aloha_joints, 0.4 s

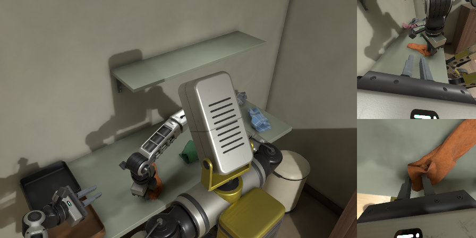R joints 107 -11 -101 92 -78 89 70, 322 92 20, 11 -20 -97, 49 -84 23, 28. L joints 79 98 -82 112 164 -64 70, 353 275 141, 20 -94 -28, -91 -8 -40, 17. Torso joints 223. Base. Camera -303 468 917, 61 -52 -60, -65 -76 0
[1.379, 1.719, -1.427, 1.957, 2.866, -1.122, 1.214, 0.16, 1.862, -0.190, -1.755, 1.611, -1.362, 1.546, 1.227, 0.25, 0.223, 0.000, 0.000, 0.000]

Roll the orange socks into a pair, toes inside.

[1.380, 1.718, -1.427, 1.957, 2.865, -1.122, 1.214, 0.16, 1.861, -0.175, -1.761, 1.622, -1.367, 1.542, 1.223, 0.15, 0.223, 0.000, 0.000, 0.000]
